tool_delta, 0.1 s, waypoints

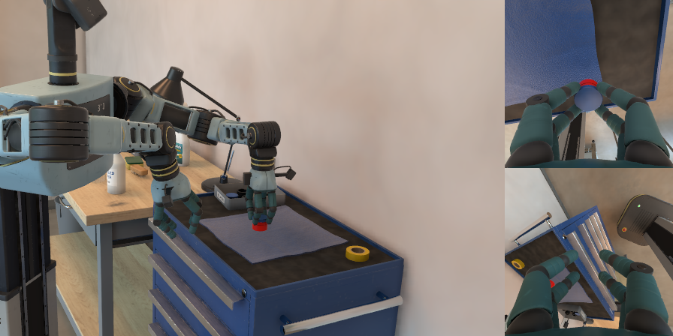R -130 535 1298, 24 95 19, -97 26 -5, 28, tips 19 -22 131, 19 22 131, -19 22 131, -19 -22 131. L 50 591 1521, 1 100 -1, 30 -1 -95, 21, tips 19 18 131, 19 -19 131, -19 -18 130, -19 16 131. Camera 707, 1 29 96, 100 -5 0

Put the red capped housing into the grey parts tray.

R500500500500500501499t500501500i500500500m500500500r500500500 L503409499501499502486t500492498i500515495m500512496r500487495
